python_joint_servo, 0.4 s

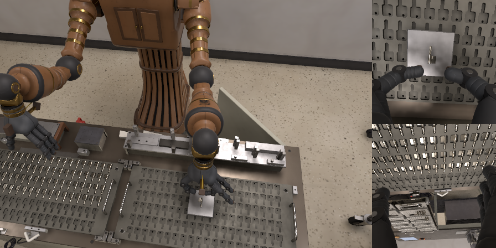R joints 65 0 67 0 -112 -90, 762 -230 982, 34 1 -94, -1 100 1, 126, tips 0 -75 145, 23 74 147, 0 74 147, -23 74 147. L joints 65 10 47 7 -92 83, 807 343 881, 33 0 -94, 0 -100 0, 26, tips 0 23 129, 23 -103 129, 0 -21 131, -23 -103 129. Torso joints 611. Camera 1099 355 1758, -54 -9 -84, -14 99 -2
right.servo_j([1.127, -0.008, 1.170, 0.004, -1.953, -1.569])
right.gripper.move(0.126)
right.move_thumb(0.000, -0.075, 0.145)
right.move_index(0.023, 0.074, 0.147)
right.move_middle(0.000, 0.074, 0.147)
right.move_ring(-0.023, 0.074, 0.147)
left.servo_j([1.135, 0.173, 0.813, 0.122, -1.614, 1.447])
left.gripper.move(0.026)
left.move_thumb(0.000, 0.023, 0.129)
left.move_index(0.023, -0.103, 0.129)
left.move_middle(0.000, -0.021, 0.131)
left.move_ring(-0.023, -0.103, 0.129)
torso.move(0.611)

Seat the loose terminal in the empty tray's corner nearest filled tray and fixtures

right.servo_j([1.127, -0.008, 1.172, 0.005, -1.954, -1.569])
left.servo_j([1.118, 0.175, 0.722, 0.120, -1.533, 1.431])
left.move_index(0.023, -0.102, 0.130)
left.move_ring(-0.023, -0.102, 0.130)
